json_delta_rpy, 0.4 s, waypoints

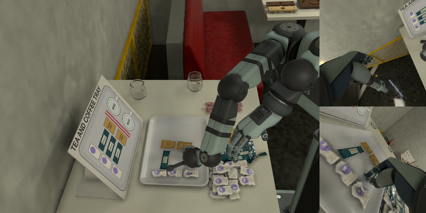R 474 -204 32, -3 -9 -100, -35 -93 9, 0, tips 11 32 103, 14 45 104, 5 38 53, -9 36 47. L 471 118 457, 0 0 -100, -100 0 0, 81, tips 13 10 103, 18 -89 104, 3 -89 105, -11 -90 102. Base. Camera 842 529 1065, -27 -70 -66, -91 42 -7

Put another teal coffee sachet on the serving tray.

{"right": {"position": {"x": -0.1, "y": 2.3, "z": -6.8}, "rotation": {"roll": 0.9, "pitch": -0.7, "yaw": 0.3}, "thumb": {"thumb_x": 2.6, "thumb_y": 8.2, "thumb_z": -2.3}, "index": {"index_x": 0.9, "index_y": -7.4, "index_z": -2.8}, "ring": {"ring_x": 0.0, "ring_y": 0.0, "ring_z": -0.1}}, "left": {"position": {"x": 0.1, "y": -0.3, "z": 0.0}}, "base": {"forward": -0.2, "left": 0.0, "turn_left": 0.0}}
